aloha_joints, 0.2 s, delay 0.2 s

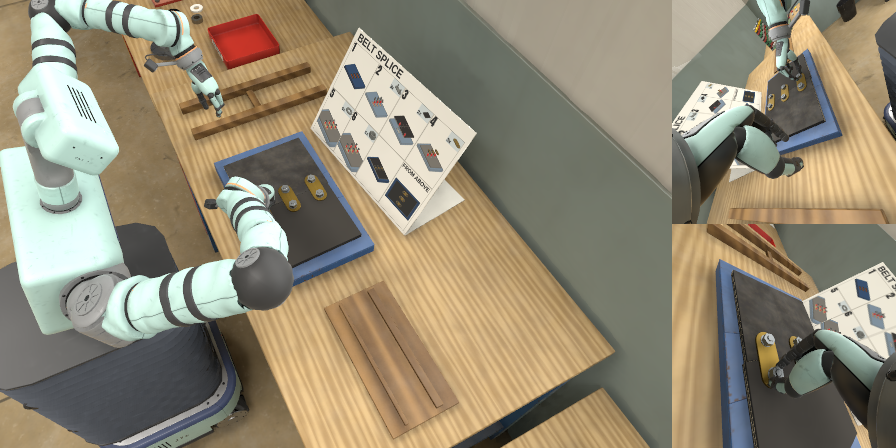R joints 128 59 -109 130 77 -47 84, 443 -33 909, -1 -1 -100, 73 68 -2, 5, tips 12 27 104, 14 51 105, 6 38 53. L joints 119 106 -93 125 143 -64 -10, 427 248 999, 0 -1 -100, -43 90 -1, 17, tips 13 -19 104, 13 -61 105, 5 -37 62. Torso joints 155. Base. Camera 287 -716 1887, 25 50 -83, 90 -44 0
[2.073, 1.844, -1.623, 2.189, 2.501, -1.110, -0.178, 0.22, 0.013, -0.019, 0.104, 0.013, -0.061, 0.105, 0.005, -0.037, 0.062, 2.242, 1.026, -1.894, 2.268, 1.335, -0.818, 1.460, 0.06, 0.012, 0.027, 0.104, 0.014, 0.051, 0.105, 0.006, 0.038, 0.053, 0.155, 0.000, 0.000, 0.000]

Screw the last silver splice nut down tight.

[2.071, 1.845, -1.625, 2.191, 2.499, -1.106, -0.181, 0.21, 0.013, -0.018, 0.104, 0.013, -0.060, 0.105, 0.005, -0.036, 0.062, 2.431, 0.734, -1.969, 2.246, 1.605, -1.337, 2.550, 0.00, 0.015, 0.036, 0.101, 0.015, 0.040, 0.102, 0.006, 0.038, 0.053, 0.156, 0.000, 0.000, 0.000]
